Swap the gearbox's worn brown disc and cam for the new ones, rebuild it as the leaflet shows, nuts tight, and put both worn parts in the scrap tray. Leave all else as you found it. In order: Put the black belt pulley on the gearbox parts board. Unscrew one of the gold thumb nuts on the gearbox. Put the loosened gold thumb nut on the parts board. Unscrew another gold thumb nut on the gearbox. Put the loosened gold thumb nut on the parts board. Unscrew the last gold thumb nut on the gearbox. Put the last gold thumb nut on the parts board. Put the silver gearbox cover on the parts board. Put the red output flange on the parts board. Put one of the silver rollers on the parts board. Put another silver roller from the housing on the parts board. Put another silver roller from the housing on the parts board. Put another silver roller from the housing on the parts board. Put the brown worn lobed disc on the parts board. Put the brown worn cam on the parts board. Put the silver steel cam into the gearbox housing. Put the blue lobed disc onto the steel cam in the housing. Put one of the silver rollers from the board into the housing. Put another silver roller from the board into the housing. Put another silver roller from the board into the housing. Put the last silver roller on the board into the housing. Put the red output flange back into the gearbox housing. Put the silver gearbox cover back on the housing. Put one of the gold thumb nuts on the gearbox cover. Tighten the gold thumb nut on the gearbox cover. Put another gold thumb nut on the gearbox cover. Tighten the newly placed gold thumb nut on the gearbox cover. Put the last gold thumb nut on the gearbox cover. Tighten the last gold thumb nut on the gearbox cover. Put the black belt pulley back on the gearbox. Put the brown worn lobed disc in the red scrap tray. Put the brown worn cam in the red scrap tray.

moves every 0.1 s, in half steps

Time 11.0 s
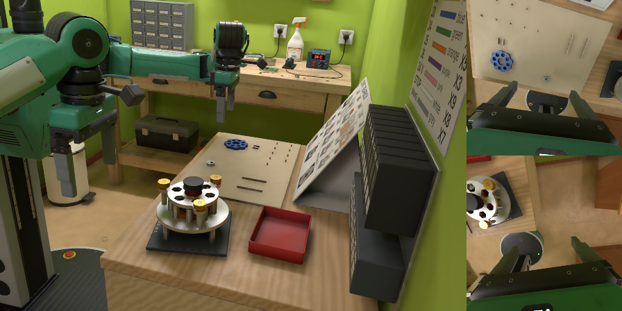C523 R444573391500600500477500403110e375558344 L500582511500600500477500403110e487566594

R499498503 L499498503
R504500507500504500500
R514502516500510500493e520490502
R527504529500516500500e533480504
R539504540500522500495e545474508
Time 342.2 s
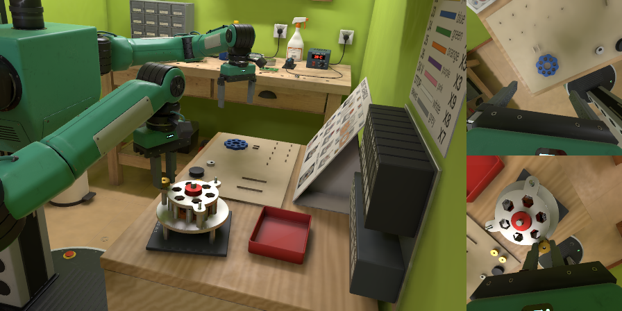C523 R468596431501600501435501424024e415571360 L509587556500600500420500440110e464556634

R498498501500418500500
R498498501500418500500
R498498501500418500500
R498498501499418498500
R498498501499418498500
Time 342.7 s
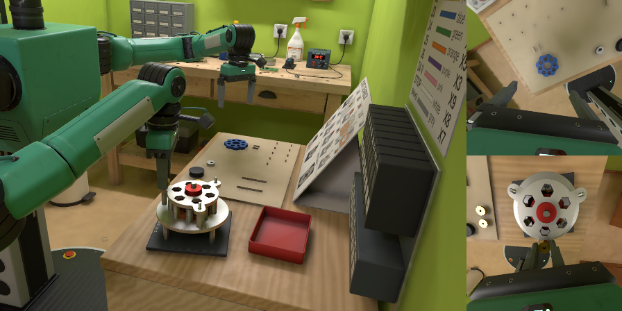C523 R468596431500600501505501400024e415571360 L509587556500600500420500440110e464556634

R498498501500418500500
R497498499500426500500
R497498499500456500500
R497498499500484500500
hold
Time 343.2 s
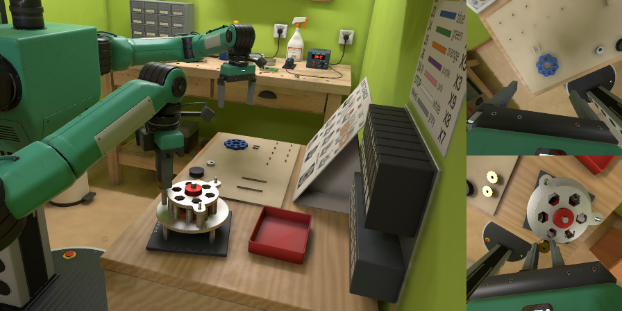C523 R468596431500600502546501411024e415571360 L509587556500600500420500440110e464556634

hold
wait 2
Re499490498
R497496499
R497498499
hold
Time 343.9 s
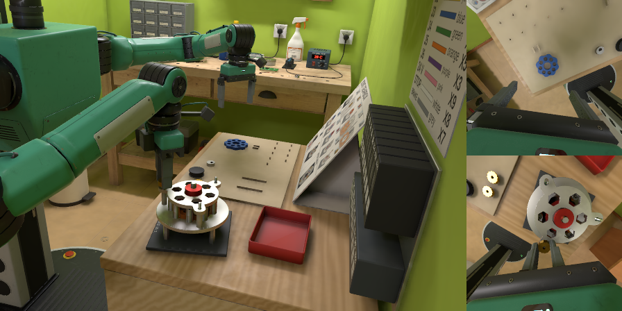C523 R468596431500600501546501411024e415569360 L509587556500600500420500440110e464555634

hold
hold
hold
hold
hold
hold
hold
hold
hold
R498498501
hold
hold
hold
hold
hold
R498498501500500500516
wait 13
R497500499500500500496
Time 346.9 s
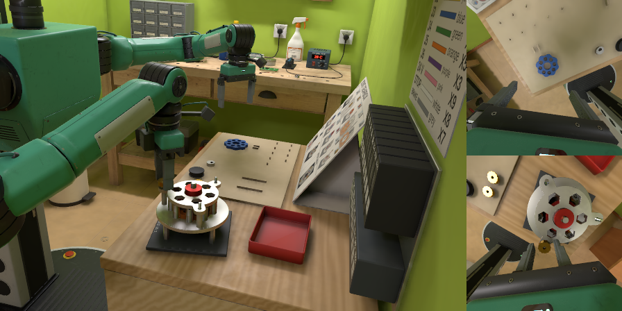C523 R468596432500600501546501411040e415569360 L509587556500600500420500440110e464555634

hold
hold
R498498501500500500496
hold
R498498501500500500496
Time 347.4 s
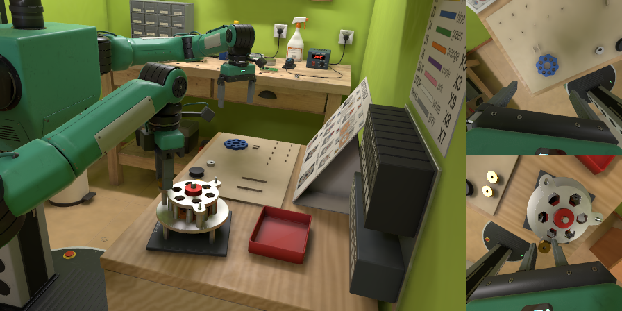C523 R468596432499600501546501411028e415569360 L509587556500600500420500440110e464555634

hold
R497498499499500498496
hold
R497498499500500500496
hold
R498498501500500500496
hold
R498498501500500500505
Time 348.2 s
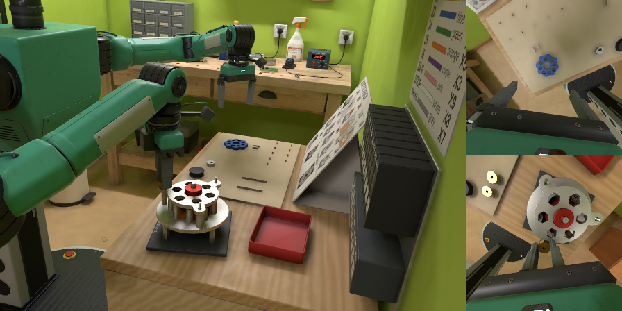C523 R468596431500600501546501411024e415569360 L509587556500600500420500440110e464555634

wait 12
R498498501500500500515
R498498501500500500514
hold
hold
hold
hold
hold
hold
hold
hold
hold
R497498499500508500500
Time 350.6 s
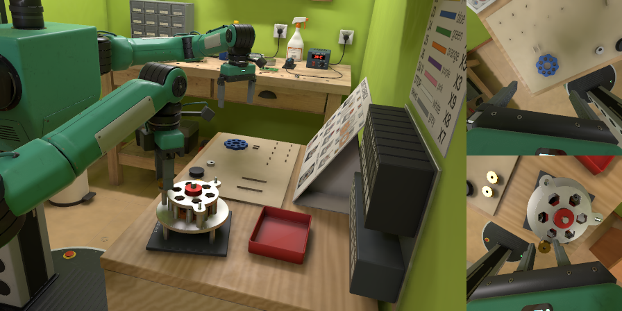C523 R468596432500600501546501411038e415569360 L509587556500600500420500440110e464555634

R497498499500530500500
R497500499500552500500
R498500501500562500500
R498498501500564500500
R498498501501564502500
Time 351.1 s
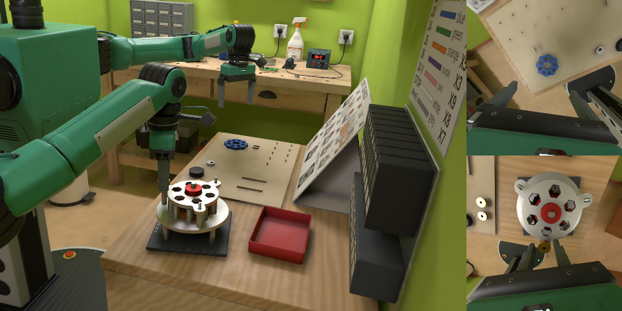C523 R468596432500600501504501400038e415570360 L509587556500600500420500440110e464555634

R498498501501564502500
R497498499500562500500
R497498499500562500500
R497500499500562500500
R498500501501564502500
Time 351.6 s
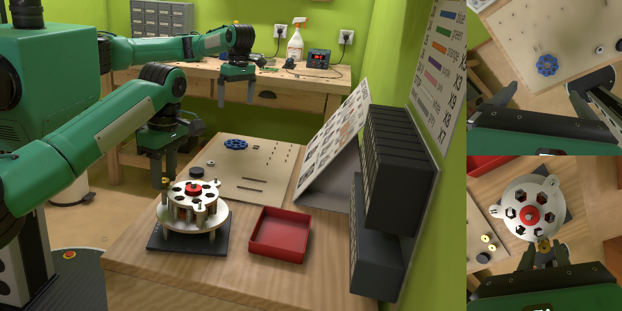C523 R468596431500600501448501414038e415570360 L509587556500600500420500440110e464555634

R498498501501564502500
R498498501500562500500
R498498501498562501500
R498498501500564500500
R498498501500564500500
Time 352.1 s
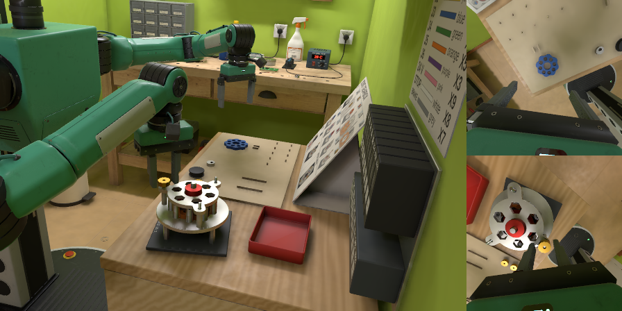C523 R468596432499600501410500457038e415570360 L509587556500600500420500440110e464555634

R497498499501562502500
R497498499501562502500
R497500499500564500500
R498500501500564500500
R498498501500562500500
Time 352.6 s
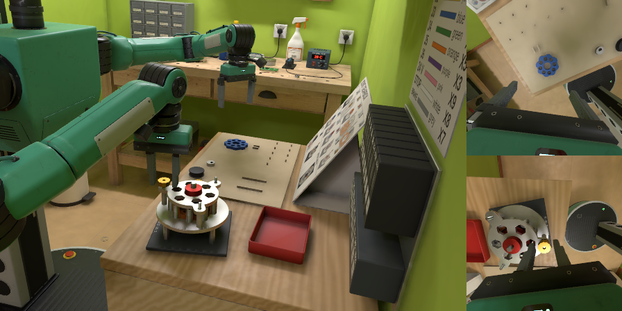C523 R468597432499600502401499514038e415571360 L509587556500600500420500440110e464555634

R498498501500562500500
R497498499500564500500
R497498499501564502500
R497498499501562502500
R498498501500562500500
